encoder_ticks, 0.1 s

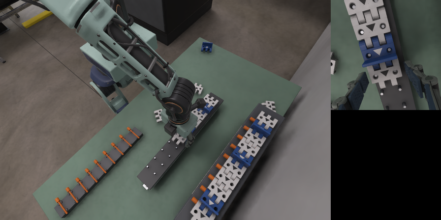R joints 50 39 45 115 -41 43 -71, 457 -108 83, 0 0 -100, 100 1 0, 72. Torso joints 380. Base. Camera 598 -273 708, -36 30 -88, 74 66 -8
2621,2491,2563,3353,1584,2542,1245,72,380,0,0,2048

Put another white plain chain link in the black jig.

2623,2491,2564,3353,1584,2541,1244,72,380,0,0,2048
